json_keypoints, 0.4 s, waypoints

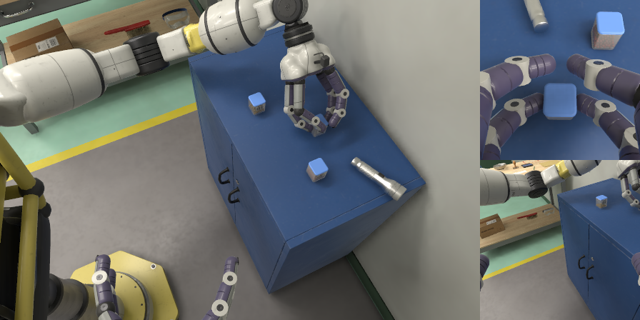R 445 -115 255, 18 96 -23, 97 -20 -10, 202, tips 29 -117 235, 29 116 235, -29 116 235, -29 -116 235. L 915 265 60, 17 -71 -68, -97 -23 0, 12, tips 29 20 231, 29 -18 230, -29 -31 234, -29 31 234. Camera 552 -269 951, 10 46 -88, 98 -21 0
{"right": {"points": [424.2, -229.6, 282.4, 337.5, -92.2, 265.8, 553.4, -137.5, 243.6], "thumb": [29.5, -116.6, 234.6], "index": [29.5, 116.4, 234.7], "middle": [-29.5, 116.4, 234.7], "ring": [-29.5, -116.4, 234.7]}, "left": {"points": [894.8, 350.7, 141.9, 899.4, 261.4, 60.3, 930.7, 268.7, 60.4], "thumb": [29.5, 20.0, 231.1], "index": [29.5, -17.7, 230.0], "middle": [-29.5, -30.6, 234.1], "ring": [-29.5, 31.5, 233.8]}}

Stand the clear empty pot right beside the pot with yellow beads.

{"left": {"points": [894.3, 350.8, 150.2, 888.9, 259.1, 68.6, 940.2, 271.2, 68.8], "thumb": [29.5, 28.9, 234.7], "index": [29.5, -29.6, 235.0], "middle": [-29.5, -28.7, 235.1], "ring": [-29.5, 28.6, 234.8]}}
